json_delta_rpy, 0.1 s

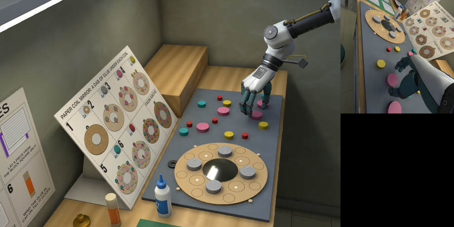R 307 -558 41, 5 4 -100, 78 62 6, 55, tips 15 12 125, 24 82 125, 6 82 125, -10 40 66, -21 39 60. Base. Camera 465 486 684, 10 -84 -53, -99 -8 -7

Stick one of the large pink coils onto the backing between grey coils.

{"arm": {"position": {"x": -0.5, "y": 0.2, "z": -4.2}}}
